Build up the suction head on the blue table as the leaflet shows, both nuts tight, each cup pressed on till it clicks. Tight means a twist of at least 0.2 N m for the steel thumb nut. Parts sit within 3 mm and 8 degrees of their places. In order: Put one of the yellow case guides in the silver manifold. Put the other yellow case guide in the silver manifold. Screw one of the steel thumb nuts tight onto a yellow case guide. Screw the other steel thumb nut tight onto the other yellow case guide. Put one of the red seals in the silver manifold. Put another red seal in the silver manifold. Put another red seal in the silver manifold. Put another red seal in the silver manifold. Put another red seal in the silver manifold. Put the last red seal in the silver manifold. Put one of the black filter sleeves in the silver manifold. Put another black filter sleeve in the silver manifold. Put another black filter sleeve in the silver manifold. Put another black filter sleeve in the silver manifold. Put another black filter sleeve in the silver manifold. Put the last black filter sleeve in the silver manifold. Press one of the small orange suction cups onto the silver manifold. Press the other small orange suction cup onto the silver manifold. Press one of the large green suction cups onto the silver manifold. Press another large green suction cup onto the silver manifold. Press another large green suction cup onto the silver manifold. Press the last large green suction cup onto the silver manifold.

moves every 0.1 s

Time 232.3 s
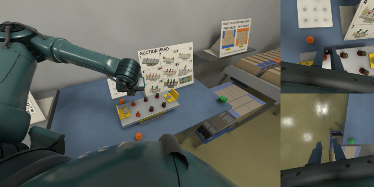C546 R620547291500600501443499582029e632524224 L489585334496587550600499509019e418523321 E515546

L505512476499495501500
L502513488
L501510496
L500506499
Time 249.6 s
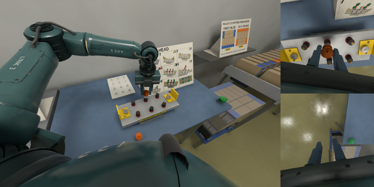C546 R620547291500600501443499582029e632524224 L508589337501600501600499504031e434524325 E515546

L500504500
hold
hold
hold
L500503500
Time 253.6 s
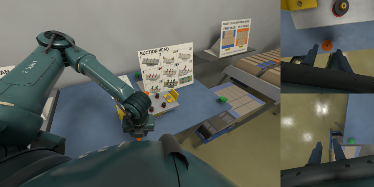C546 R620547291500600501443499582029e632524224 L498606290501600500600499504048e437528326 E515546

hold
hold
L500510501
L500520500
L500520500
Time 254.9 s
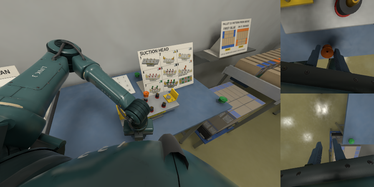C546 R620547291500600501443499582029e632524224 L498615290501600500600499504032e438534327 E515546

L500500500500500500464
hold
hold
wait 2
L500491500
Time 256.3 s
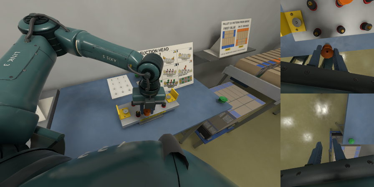C546 R620547291500600501443499582029e632524224 L507587307501600499600499504031e435519324 E515546

L520486538
L515496529
L509505518
L505509508
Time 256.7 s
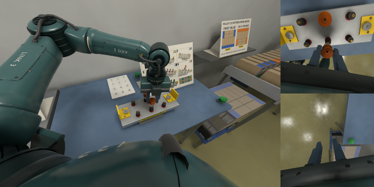C546 R620547291500600501443499582029e632524224 L514585320501600499600499504031e440520325 E515546

L502509502
L500505500
hold
hold
L500501500
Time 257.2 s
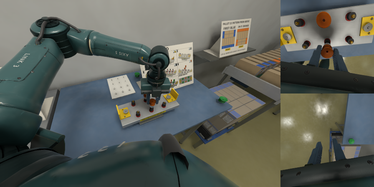C546 R620547291500600501443499582029e632524224 L514587320501600500600499504031e440521325 E515546

L501502501500500501500
L501503501
L500504500
L500505499
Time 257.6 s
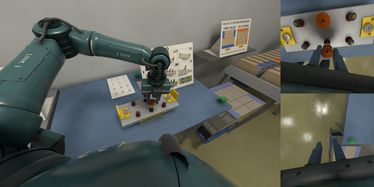C546 R620547291500600501443499582029e632524224 L514588320500600500600500504031e441521325 E515546

L500505499
L500504500
hold
L500500500
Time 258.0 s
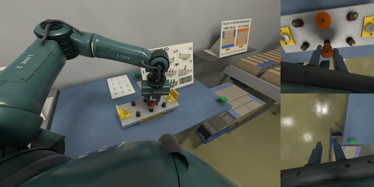C546 R620547291500600501443499582029e632524224 L514590320500600500600500504031e441522326 E515546

hold
L500500500
L500504500
L500507500
L500507500
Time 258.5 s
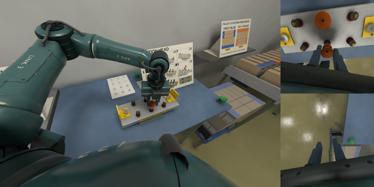C546 R620547291500600501443499582029e632524224 L515591320500600500600500504031e441523326 E515546

L500508500
L500509500e501500500
L500508500500500500500
L500505500
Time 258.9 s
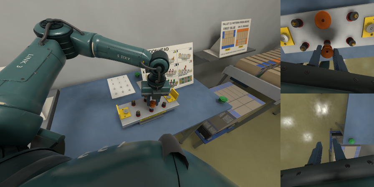C546 R620547291500600501443499582029e632524224 L515591320500600500600500504031e442522326 E515546

L500501500
L500499500
L500498500
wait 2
L500499500
L500501500500500500515
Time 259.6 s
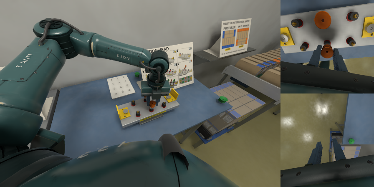C546 R620547291500600501443499582029e632524224 L514591320500600500600500504031e441521325 E515546

L500501500500500500511
hold
hold
hold
hold
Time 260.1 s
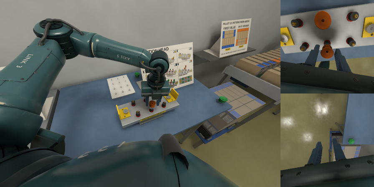C546 R620547291500600501443499582029e632524224 L514591320500600500600500504042e441522326 E515546

R502505509500503500531 L500490500500499500500
R504511519500508500500 L499478500500498500500
R507517529500512500500e497494518 L495465502500492500500
R508522536500515500500 L489457502500487500500
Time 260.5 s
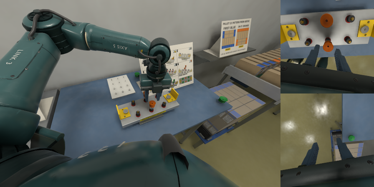C546 R623552300500600501455499589053e632523229 L513579321501600500599499513042e439517324 E515546

R509525541501517499500 L480454505500484500500
R509528542501518499500 L473456507500483500500
R509529541500518500500 L466460509500483500500
R509530540500518500500 L461464510499483500500
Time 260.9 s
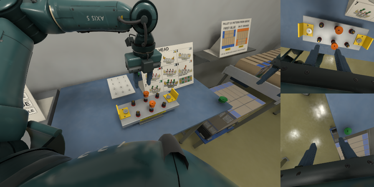C546 R627565318500600500481500598060e629523243 L500560324501600501593499537042e427509319 E515546

R507532539501517500500 L457469512499484501500
R507534538501517499500 L455472513500484501500
R507535536501518499500 L454477512500483500500e463497480
R507537535501518500500 L452480512500483500500
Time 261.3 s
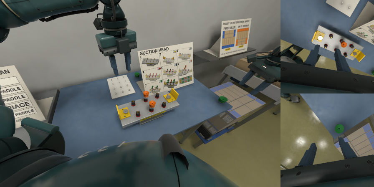C546 R630580334500600500507500600060e623527258 L480549329501600501580499560042e410507312 E515546

R506539531501517500500 L450483513500484501500
R505542527501517499500 L450486514500483501500
R505544521501517499500 L449488514500483501500
R504542515500516500500 L448490514500484500500
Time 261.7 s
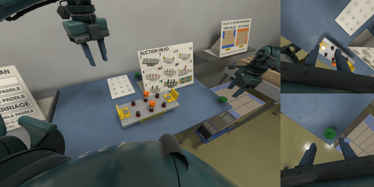C546 R632598344501600500533500595060e614535271 L457543335501600501562499578042e396511303 E515546

R502534509500513500500 L448492514500483500500
R500524505501509499500 L449496514500483501500e480510482
R501512502 L449500514500484501500e481511482
R501504500 L452505513500485501500e483514484
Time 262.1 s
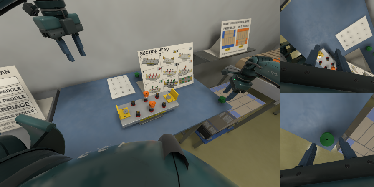C546 R633607346501600501543499590060e610541275 L435542341501600501541499591042e386516294 E515546

L464510510500487501500e488512488
L479513506500491500500
L491508502500495500500
hold
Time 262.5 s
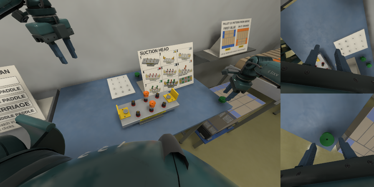C546 R632607346501600501543499590060e610541275 L426545343501600500530499595042e382521290 E515546

L500501500
hold
hold
hold
R500509500500498500500
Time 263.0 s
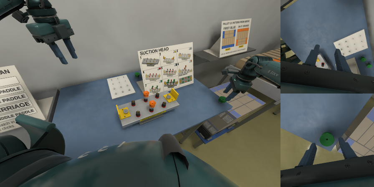C546 R632607346501600501543499590060e610541275 L426546343501600500530499595042e382521290 E515546

R500518500500496500500
R500520500
R499516499
R500510499
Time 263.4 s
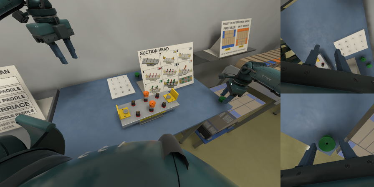C546 R632614346501600501539499592060e609545276 L426546343501600500530499595042e382521290 E515546

hold
R500501501
R499500501500500500460
R500500500500500500460
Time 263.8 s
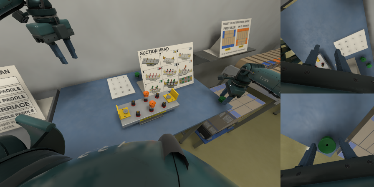C546 R632615346501600501539499592056e609546276 L426546343501600500530499595042e382521290 E515546

R500500500500500500460
R500500500500500500460
R500500500500500500490
R500500500500500500490
R500500500500500500490
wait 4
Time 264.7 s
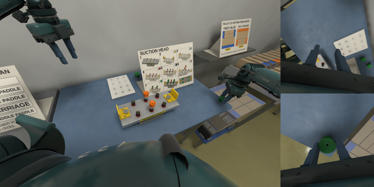C546 R632615346501600501539499592042e609546276 L426546343501600500530499595042e382521291 E515546

R500490500
R499479499
R493467497
R486460496e512474488 Le500499500
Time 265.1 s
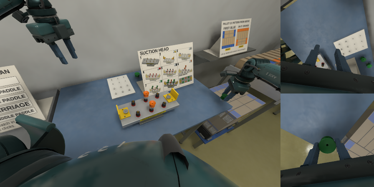C546 R632609345501600501539499592042e612541273 L426546343501600500530499595042e382521290 E515546

R477458494
R468462491
R461468490
R457472489
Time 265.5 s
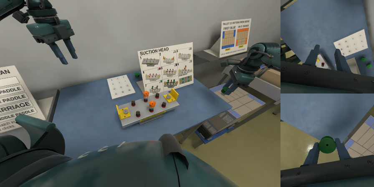C546 R618590342502600501539498592042e617531267 L426546343501600500530499595042e382521290 E515546

R454476489
R452480488
R450483487
R450485487
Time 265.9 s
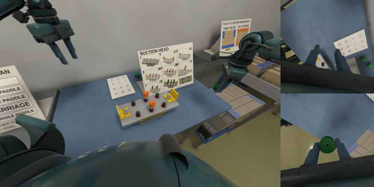C546 R597581337502600501539498592042e618526265 L426546343501600500530499595042e382521290 E515546

R449487488e494488504
R449488488
R449490487
R449492487
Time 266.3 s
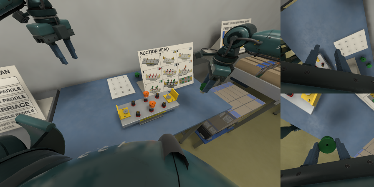C546 R575576331502600501540499592042e615521268 L426546343501600500530499595042e382521290 E515546

R450493487
R450495487
R449496487
R449497488
